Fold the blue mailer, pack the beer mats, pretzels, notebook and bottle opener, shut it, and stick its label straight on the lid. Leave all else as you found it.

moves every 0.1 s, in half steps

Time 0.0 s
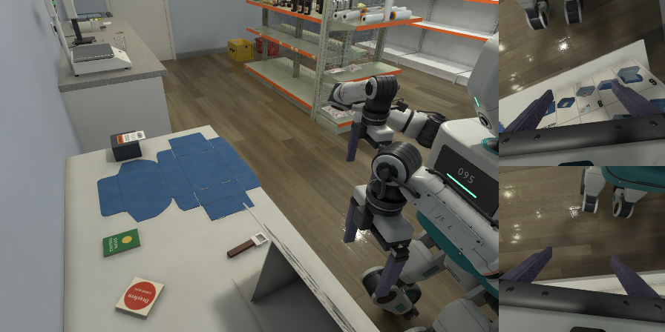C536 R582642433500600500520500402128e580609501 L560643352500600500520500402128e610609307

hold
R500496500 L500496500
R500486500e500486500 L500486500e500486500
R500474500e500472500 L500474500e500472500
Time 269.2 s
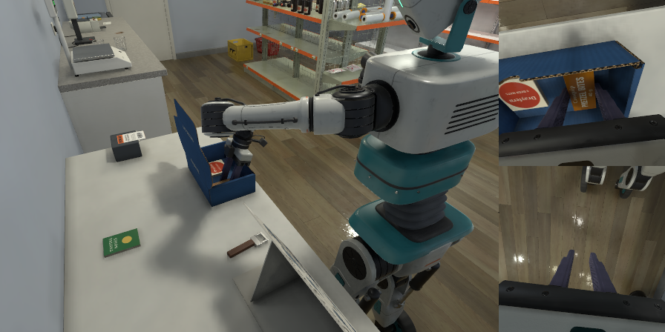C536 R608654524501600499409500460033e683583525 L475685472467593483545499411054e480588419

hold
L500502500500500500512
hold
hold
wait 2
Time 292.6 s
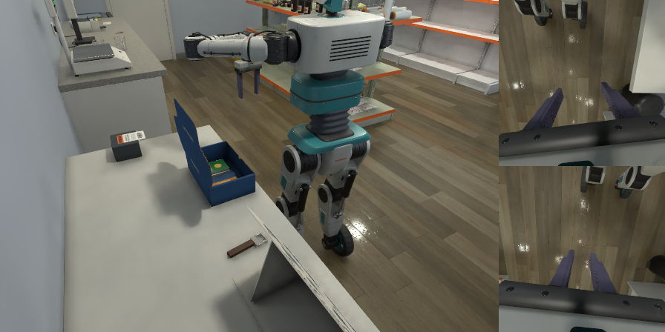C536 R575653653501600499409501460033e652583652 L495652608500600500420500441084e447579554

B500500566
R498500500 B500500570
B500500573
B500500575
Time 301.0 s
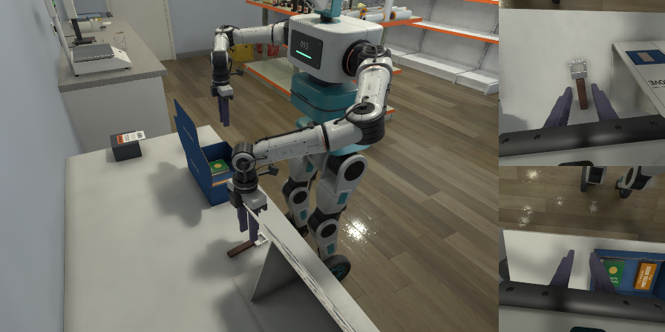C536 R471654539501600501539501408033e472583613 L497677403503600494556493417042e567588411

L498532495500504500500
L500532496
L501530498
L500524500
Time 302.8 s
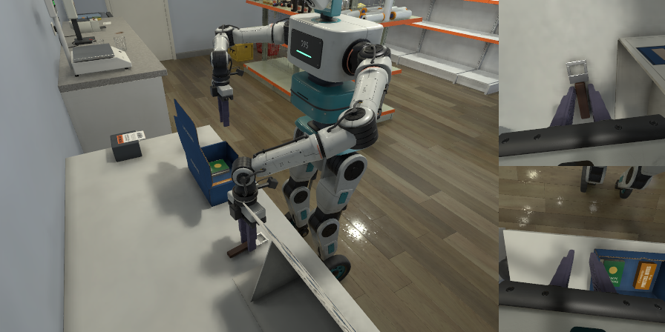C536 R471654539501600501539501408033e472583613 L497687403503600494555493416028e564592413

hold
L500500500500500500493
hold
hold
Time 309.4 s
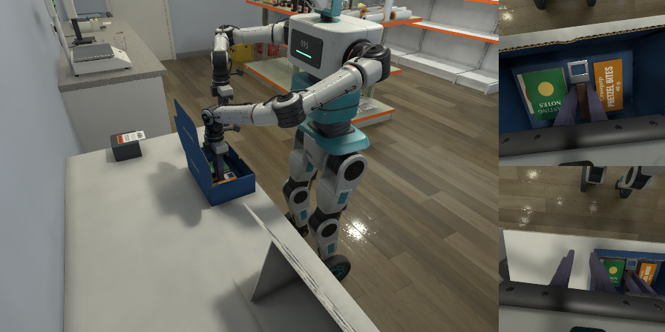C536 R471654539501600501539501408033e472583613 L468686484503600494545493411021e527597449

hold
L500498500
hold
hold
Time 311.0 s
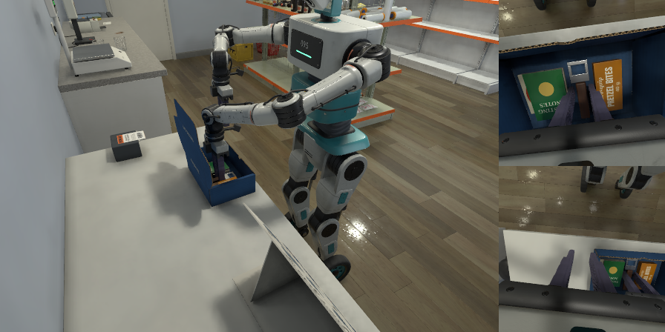C536 R471654539501600501539501408033e472583613 L469686485503600494545493411030e527597449

R491482496500510500500 L501466498
R487476494500516500500 L503448499
R485474495500522500500 L506438502500502500500
R480470496502524501497 L510432498501510498500
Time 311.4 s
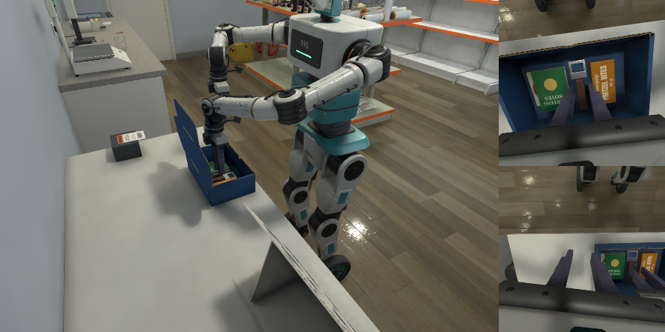C536 R469649538501600501527500404038e471581613 L469675485503600494544493411030e527592446

R481468494502524501500 L513430490501520498500
R482470492500526500500 L520432478501526498500e516458463
R480472491500526500507 L527434468501530498500e524458456
R480474491500526500500 L526440465503532499500e525466458
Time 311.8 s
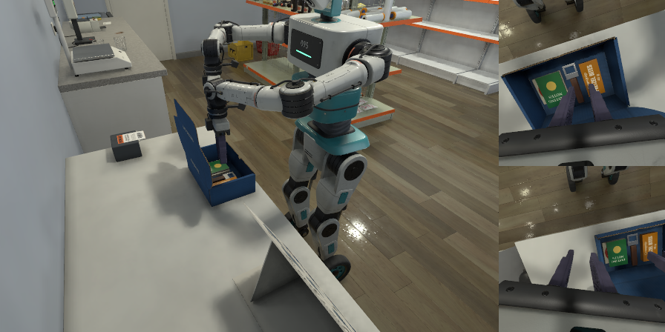C536 R464642536501600501508501400035e470578610 L473660480502600494527494404030e531584438

R481474489500526500500 L523446466503530497500
R481474489500526500500 L522450464502530496500
R481476489502526501500 L522452464501530498500
R479478489502526501500 L518454462501530498500
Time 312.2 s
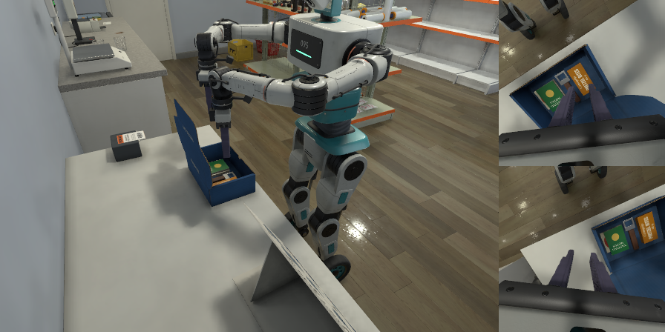C536 R460636534502600502487502401035e470576607 L479648472501600495503495400030e537578429

R475480487500526500500 L513456460503530499500
R474480489500526500500 L514460458503530497500
R477480488500526500500 L513464460502530496500
R478482486500526500500 L514466462501530498500
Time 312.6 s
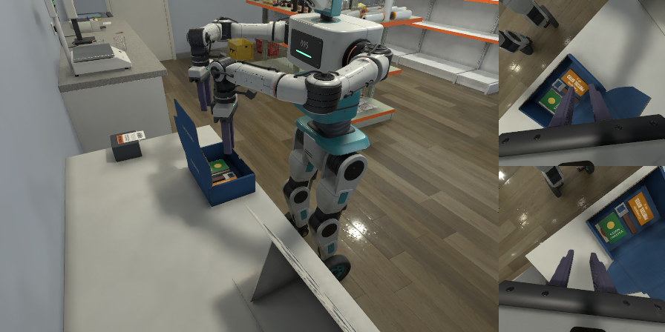C536 R454632531502600501467502405035e469573603 L482639463502600497479497402030e543574424

R478482486502526501500 L512468466503530499500
R479482484502526501500 L509468469503532499500
R479484482500526500500 L505470474501530498500
R477484482499526502500 L500474474501530498500e509482495
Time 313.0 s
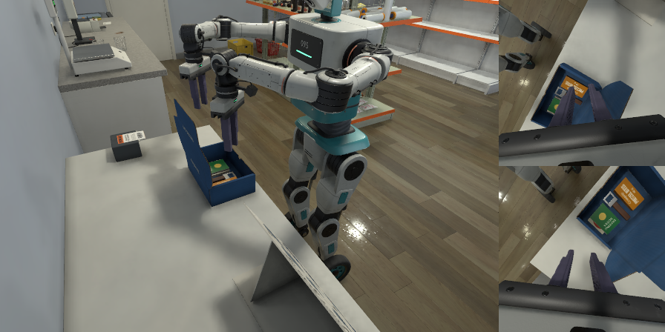C536 R450628528503600502449503414035e469571598 L484632456502600498457499410030e547572420

R476482479499526502500 L494474473503530499500
R476484479502526501500 L489476469502530501500
R474490480502526501500 L487478470502530501500
R471494481500526500500 L484482471501530498500
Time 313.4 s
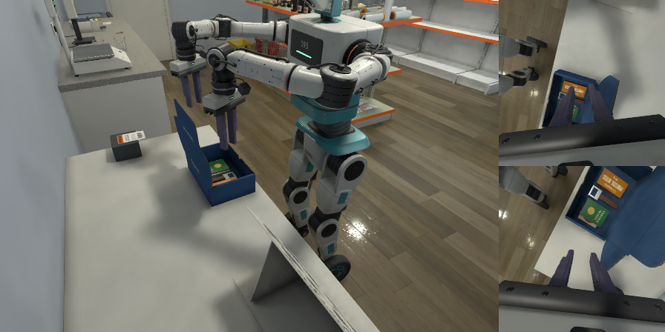C536 R444625523503600502432503426035e469569591 L482626450502600500437501423030e549569420

R467496479500526500500 L481486474501530498500
R463498475499526502500 L474492475502532501500
R460500472501526503500 L468496473502530501500
R457502473502524501500 L460500472501528498500
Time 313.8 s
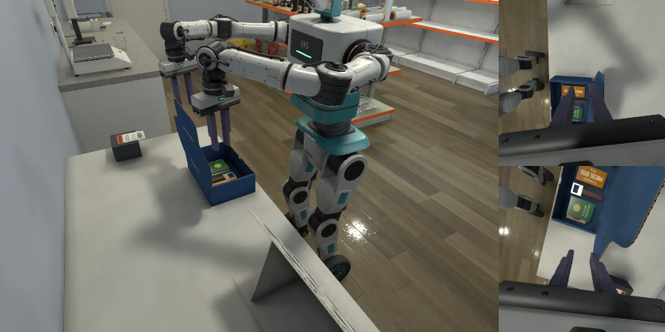C536 R436624518503600502419504442035e470568582 L476624444502600501420503440030e545568422

R456504475499522502500 L454502471500526500500
R461504479499518502500 L456504475500522500500
R472502484499512502500 L467502481500516500500
R485500489499506502500 L482502490
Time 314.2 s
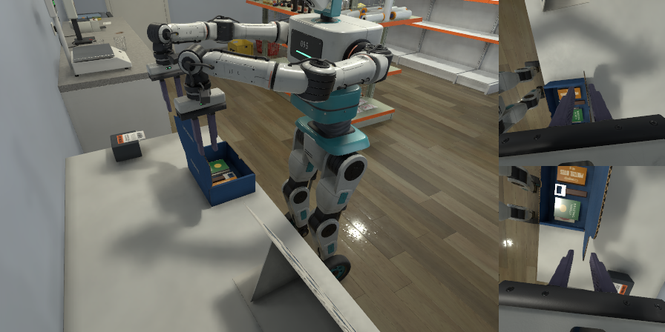C536 R428625513504600501411504454035e472568570 L467624439504600502411504454030e538568429

hold
L500500500499500502500
hold
hold
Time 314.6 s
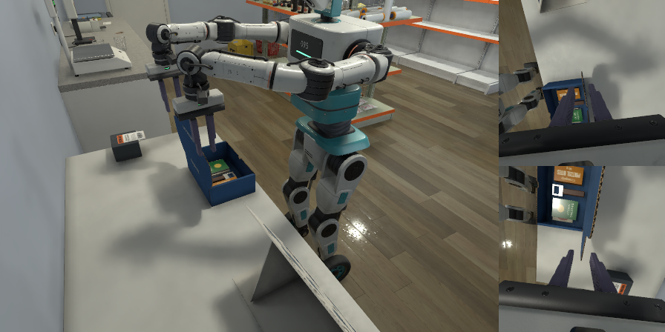C536 R428625513503600501411503454035e473567570 L467625438503600501411504455030e538568429

hold
R500502500
R500504500
hold
hold
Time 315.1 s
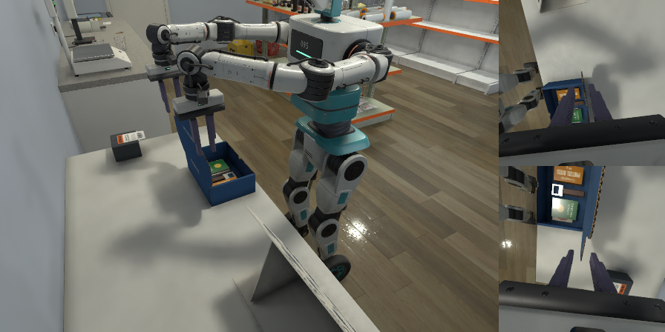C536 R427625513503600501411503454035e473568570 L466625438503600501411503455030e538568429

hold
R500508500 L498508499
R501518498 L498518499
R501526498 L500528500
R500532500 L501534498e502508496
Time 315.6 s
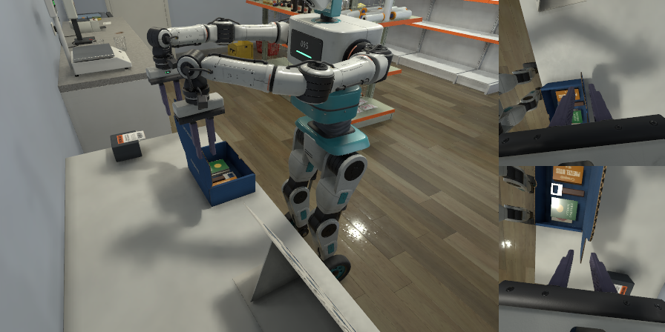C536 R428629513503600501411503454035e472569570 L466628438503600501411504455030e538570429

R501536503501500498500 L501536498
R501536503 L501532498
R500528500 L501526498501500498500
R498520499 L500518500
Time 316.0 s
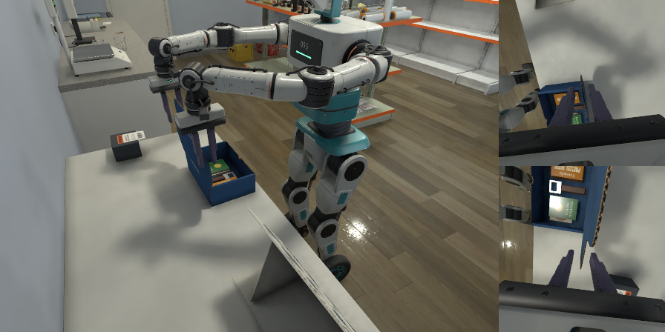C536 R428636513504600502411504454035e472574570 L467635438504600501411504455030e538573428

L499510502
R500502500 L500504500
hold
R500500500
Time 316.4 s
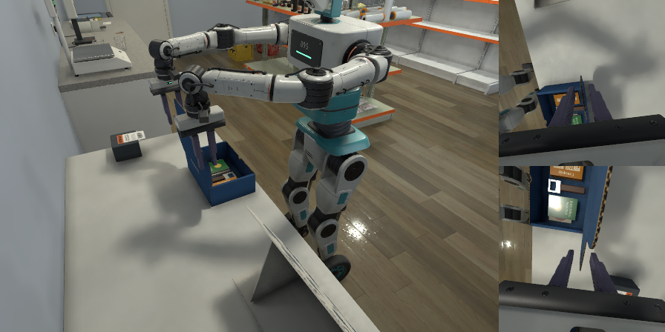C536 R428637513504600501411504454035e472574570 L466637438504600501411504455030e538573428

hold
hold
hold
L500498500
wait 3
R500500500500500500464 L500500500500500500470
hold
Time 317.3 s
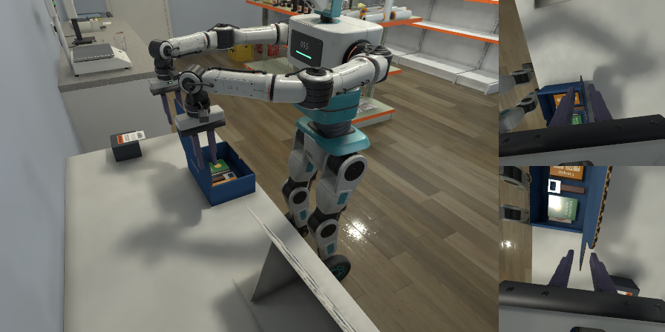C536 R428637513504600501411504454035e472574570 L466636438504600501411504455030e538573428

hold
hold
hold
hold
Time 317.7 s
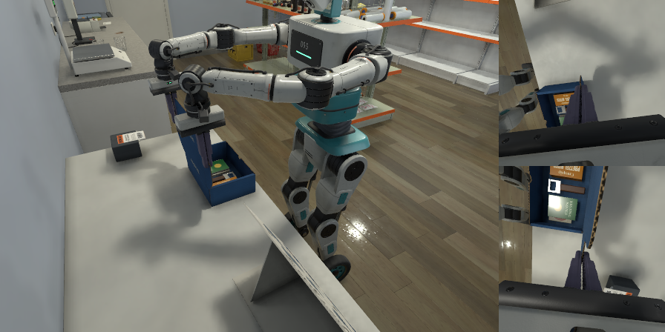C536 R428637513504600501411504454002e472574570 L466636438504600501411504454002e538573428

hold
hold
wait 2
R503500499500506500500 L504498502500494500500
R504498500502514501500 L506496502500488500500
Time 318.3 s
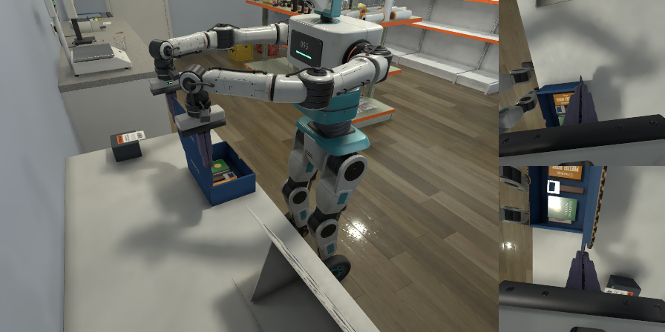C536 R428637513504600501410504457001e472574570 L467636438504600501413504452002e539573428

R508498501502520501500 L507494505500480500500
R509498504502526501500 L508494508500474500500
R511500505502528501500 L509496510500472500500
R514500504502530501500 L509500510500470500500
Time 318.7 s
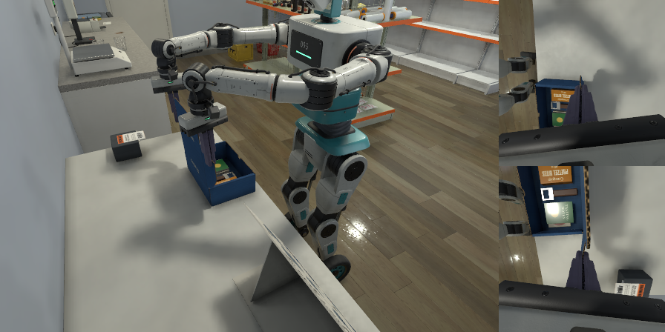C536 R430637514504600501403504476001e471574573 L469636439504600501424504435002e540573426

R514500502503532499500 L509500510500468500500
R514498502503532499500 L509500510500468500500
R515498500502532501500 L509498510500468500500
R513498499502532501500 L508498512498468499500
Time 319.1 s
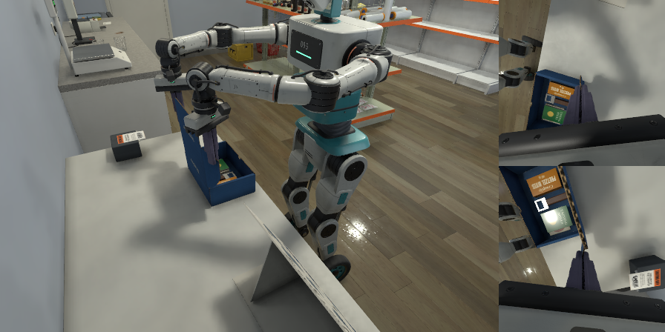C536 R433637514503600501400503500001e470574576 L471636441504600501442503419002e542574425

R512498498503532499500 L506498511498468499500e501492498
R512500498503532499500 L505500513500468500500
R514498497502532501500 L505500513500468500500
R514498497503532499500 L503500514498468499500
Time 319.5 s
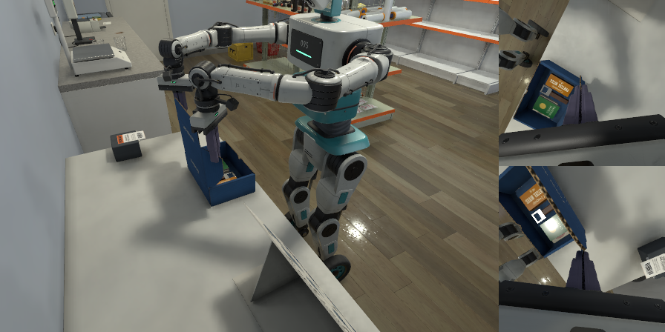C536 R436637514503600502403503525001e470574578 L472636444504600501464503407002e542573424

R512498497503532499500 L503498514498468499500
R511498496502532501500 L503498514498468499500
R511498494502532501500 L503498512500468500500
R511498494503532499500 L502498512500468500500
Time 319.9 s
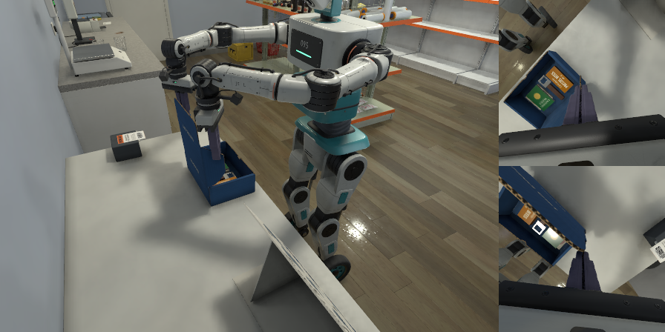C536 R438636513503600502412502548001e470574578 L473635447504600502488502401002e542573425

R509500493503532499500 L502500512498468499500
R509500495502532501500 L499500513498468499500
R511500496502532501500 L497500512498470499500e497494503
R511500494502532501500 L497500512498468499500e496492505
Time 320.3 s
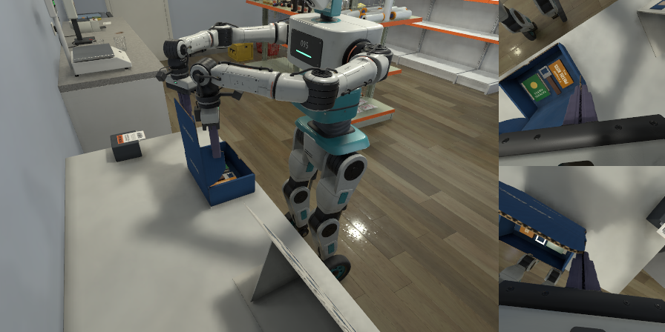C536 R440636511503600502427501568001e470574578 L472635450505600502512501401002e541573425

R510500491502532501500 L497500512497468501500
R508500491502532501500 L497500512497468501500
R508500491503532499500 L497500512498468499500
R508500491503530499500 L497500512498468499500
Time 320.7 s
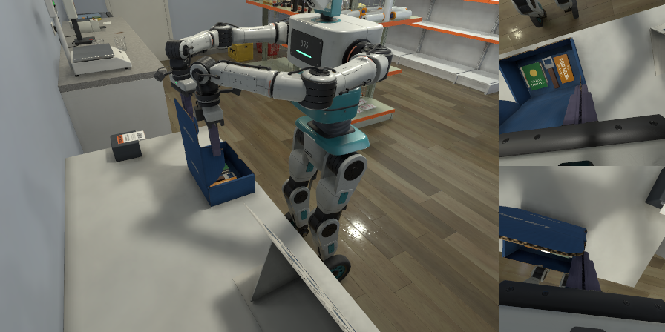C536 R442637509504600502445500584001e470574576 L472636453505600502536500407002e540573427

R506498492502530501500 L495500511497470501500
R506498492500528500500 L496500509497472501500
R503498493500522500500 L495500507499478502500
R502498494501516498500 L496500505500484500500
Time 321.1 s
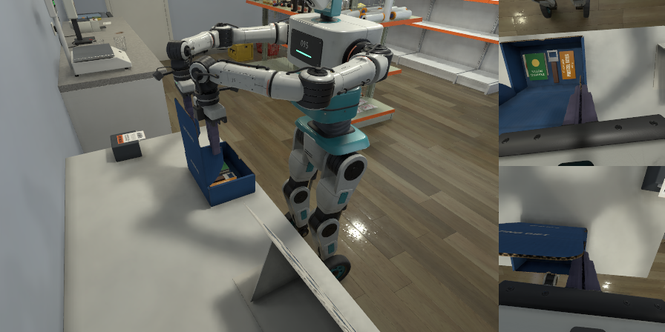C536 R443636507503600502462500592001e471574575 L471636455504600502552499415002e539573428

hold
R500498500500504500500
hold
R500498500
L501500498497498501500
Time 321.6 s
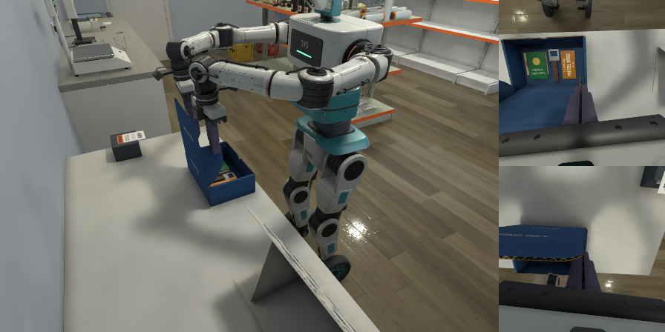C536 R443636507504600502464499593001e471574574 L471635455505600502554499416002e538573428

R504500502498500504500 L504502502496498505500
R507502505497500507500 L509502504494498508500
R512504507496500509500 L513504506493500510500
R516506509495502511500 L515506505493500512500
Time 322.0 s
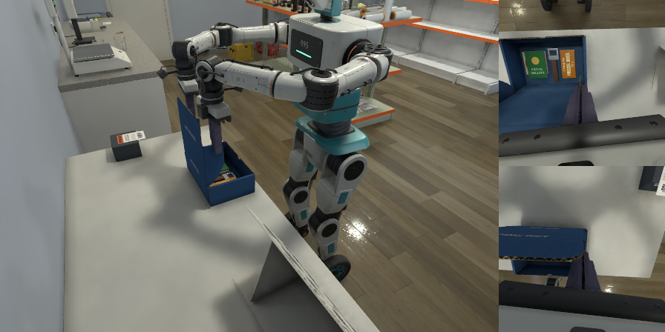C536 R445637508498600499463500593001e470575579 L472636456499600499554500416002e541573425

R519510511492502514500 L518508508492500514500
R520512513492500514500 L520508509491498516500e527496477
R520510515492500514500 L520508509491498516500e527494479
R518510514493502517500 L518510508491500516500
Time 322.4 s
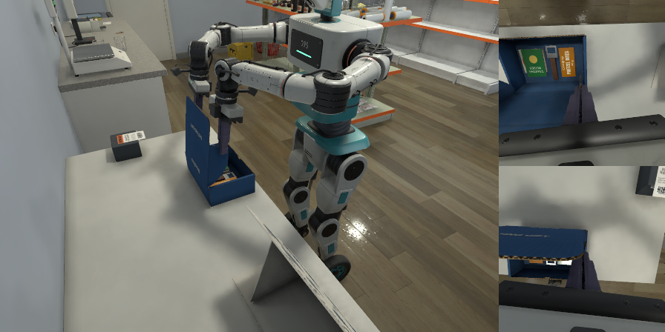C536 R449639510486599492463502593001e469576589 L477638458487599493554501416002e547573420

R517512512493502517500e498498534 L518512508490498518500
R518514510491502516500 L521512507490498518500
R516512509491502516500 L519512506490498518500
R514514508491502516500 L517512507490498518500
